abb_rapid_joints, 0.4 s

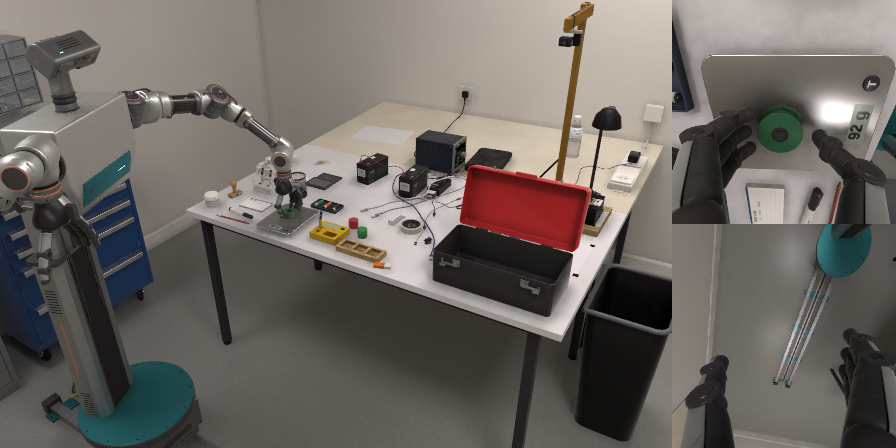R joints 49 93 -22 107 -80 114 107, 358 -514 507, 0 0 -100, 0 100 0, 126, tips 0 -75 145, 23 74 147, 0 74 147, -23 74 147. L joints 68 67 -112 64 -80 48 -118, 480 596 49, 1 3 -100, -39 -92 -3, 69, tips 0 42 145, 23 -39 146, 0 -45 147, -23 -40 146. Torso joints 803. Base. Camera 1198 -1434 1167, -22 85 -49, 97 22 -5
T_ROB_R: MoveAbsJ [48.7,93.3,-22.5,106.7,-79.7,114.3,107.0], vmax, fine, tool0;
T_ROB_R: g_MoveTo 126.1;
T_ROB_R: Set_thumb [0.0,-75.3,145.1];
T_ROB_R: Set_index [23.0,73.6,146.7];
T_ROB_R: Set_middle [0.0,73.6,146.7];
T_ROB_R: Set_ring [-23.0,73.6,146.7];
T_ROB_L: MoveAbsJ [68.0,67.5,-111.5,64.0,-80.1,48.1,-117.8], vmax, fine, tool0;
T_ROB_L: g_MoveTo 69.1;
T_ROB_L: Set_thumb [0.0,42.0,144.9];
T_ROB_L: Set_index [23.0,-38.5,146.3];
T_ROB_L: Set_middle [0.0,-44.8,146.6];
T_ROB_L: Set_ring [-23.0,-40.5,146.3];
Set_torso [803.0];
Set_base [0.0,0.0,0.0];

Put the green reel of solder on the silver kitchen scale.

T_ROB_R: MoveAbsJ [48.6,93.5,-22.6,106.7,-79.6,114.2,106.9], vmax, fine, tool0;
T_ROB_L: MoveAbsJ [75.0,72.9,-110.3,72.8,-85.7,54.9,-113.1], vmax, fine, tool0;
T_ROB_L: g_MoveTo 76.6;
T_ROB_L: Set_thumb [0.0,48.7,144.9];
T_ROB_L: Set_index [23.0,-45.7,146.3];
T_ROB_L: Set_middle [0.0,-46.3,146.5];
T_ROB_L: Set_ring [-23.0,-46.5,146.3];
